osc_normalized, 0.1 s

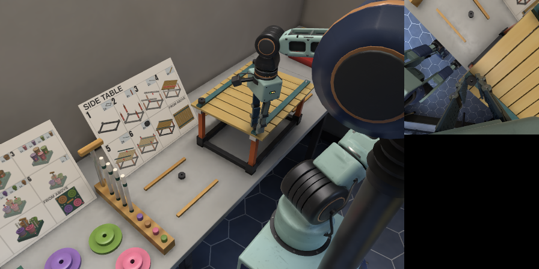R 307 -208 229, 0 0 -100, 89 -46 0, 25. Base. Camera -75 485 880, 49 -55 -67, -75 -67 0

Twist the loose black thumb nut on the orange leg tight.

[0.000, 0.000, 0.000, -0.003, 0.001, -0.318, 1.00, 0.000, 0.000, 0.000]
